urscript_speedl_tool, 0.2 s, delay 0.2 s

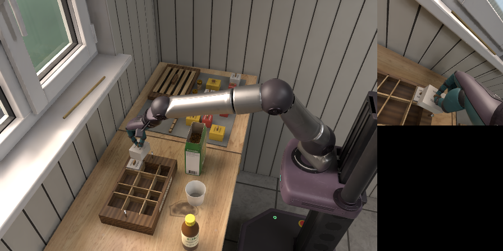R -192 878 827, 0 100 1, -88 0 47, 0, tips 15 38 124, 16 55 125, 7 45 63, -10 42 56, -22 42 51. Base. Camera 1052, 0 69 72, 100 1 0

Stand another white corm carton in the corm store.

speedl(in_tool([0.050, 0.015, 0.091, -0.01, -0.01, -0.15]), a=5)
rq_move(255)
set_thumb([0.000, 0.000, 0.000])
set_index([0.000, 0.000, 0.000])
set_middle([0.000, 0.000, 0.000])
set_ring([0.000, 0.000, 0.000])
set_little([0.000, 0.000, 0.000])
set_base([0.000, 0.000, 0.00])
